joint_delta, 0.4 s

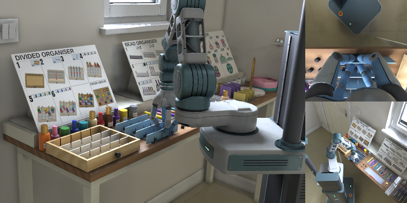R joints -12 95 18 134 0 28 -82, 255 -243 42, 0 0 -100, 100 -1 0, 17, tips 0 -18 157, 19 0 158, 0 18 157, -18 0 157. Torso joints 589. Base. Camera 512 1222 589, -13 -95 -29, -99 12 5

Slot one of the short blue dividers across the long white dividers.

R500500500500500499500486t500508500i491500500m500492500r506500500 B500500500
